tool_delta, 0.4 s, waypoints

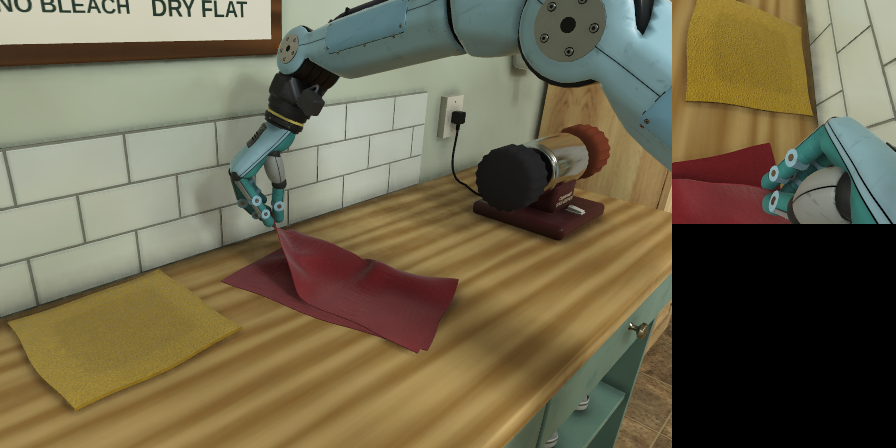R -92 299 730, 22 97 5, -95 22 -23, 0, tips 16 36 126, 26 49 125, 3 51 126, -13 47 122, -28 49 109. Camera 1285, 1 39 92, 100 -3 0

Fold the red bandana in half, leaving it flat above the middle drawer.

R514492478505500500500t502529488i494487495m502492496r500500500l500500500
